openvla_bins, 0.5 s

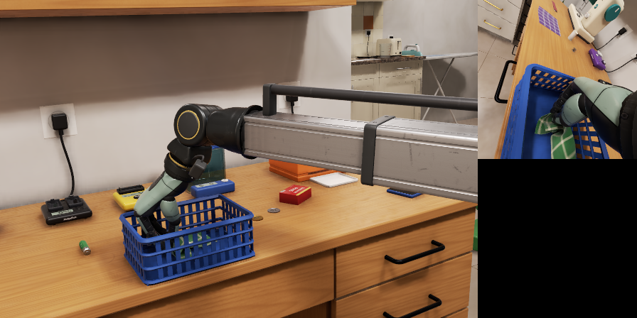R -129 154 863, 20 91 36, -98 17 10, 0, tips 14 40 125, 22 52 126, 4 47 125, -13 47 122. Camera 376, -5 -97 -24

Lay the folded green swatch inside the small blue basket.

123 125 122 119 149 149 0 128 128 128 128 128 128 128 128 128 128 128 128
